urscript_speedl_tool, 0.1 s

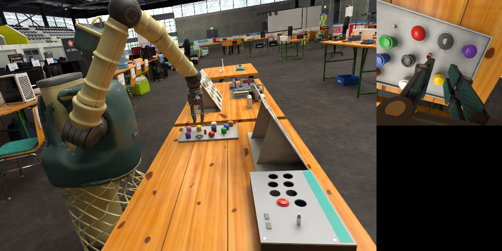R 2 418 1239, 1 100 -1, -99 1 15, 29. Base. Camera 515, -5 34 94, 99 13 0

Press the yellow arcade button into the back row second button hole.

speedl(in_tool([-0.108, 0.027, 0.034, 0.00, 0.00, 0.00]), a=5)
rq_move(189)
set_base([0.000, 0.000, 0.00])
